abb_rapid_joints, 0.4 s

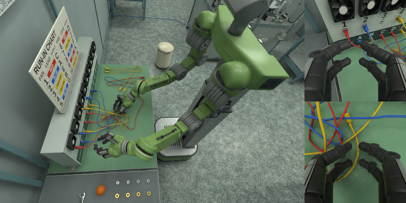R joints -30 -25 78 47 10 -70 124, 573 50 26, 61 20 -76, 31 -95 0, 10, tips 18 -13 147, 18 14 147, -18 14 147, -18 -14 147. L joints 33 -18 91 44 71 -94 71, 618 349 218, 78 -29 -56, -34 -94 0, 15, tips 18 16 147, 18 -15 146, -18 -16 146, -18 16 146. Torso joints 696. Base. Camera 472 592 941, -13 -55 -82, -99 7 11
T_ROB_R: MoveAbsJ [-30.3,-25.1,77.6,46.7,10.1,-70.4,123.6], vmax, fine, tool0;
T_ROB_R: g_MoveTo 10.5;
T_ROB_R: Set_thumb [18.4,-12.6,146.9];
T_ROB_R: Set_index [18.4,13.8,146.8];
T_ROB_R: Set_middle [-18.4,14.5,146.7];
T_ROB_R: Set_ring [-18.4,-14.0,146.6];
T_ROB_L: MoveAbsJ [33.0,-18.4,91.1,43.7,70.8,-94.1,71.4], vmax, fine, tool0;
T_ROB_L: g_MoveTo 14.9;
T_ROB_L: Set_thumb [18.4,15.7,146.7];
T_ROB_L: Set_index [18.4,-15.2,146.4];
T_ROB_L: Set_middle [-18.4,-15.7,146.4];
T_ROB_L: Set_ring [-18.4,15.5,146.4];
Set_torso [695.6];
Set_base [0.0,0.0,0.0];

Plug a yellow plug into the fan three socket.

T_ROB_R: MoveAbsJ [-30.3,-25.2,77.4,46.6,10.1,-70.3,123.6], vmax, fine, tool0;
T_ROB_R: g_MoveTo 0.0;
T_ROB_R: Set_thumb [18.4,-3.2,146.9];
T_ROB_R: Set_index [18.4,5.9,146.8];
T_ROB_R: Set_middle [-18.4,6.9,146.7];
T_ROB_R: Set_ring [-18.4,-6.0,146.5];
T_ROB_L: MoveAbsJ [33.0,-18.3,91.1,43.6,70.8,-94.1,71.5], vmax, fine, tool0;
T_ROB_L: g_MoveTo 14.7;
T_ROB_L: Set_thumb [18.4,16.0,147.0];
T_ROB_L: Set_middle [-18.4,-15.6,146.4];
T_ROB_L: Set_ring [-18.4,15.9,146.2];
Set_base [0.0,-0.1,0.0];
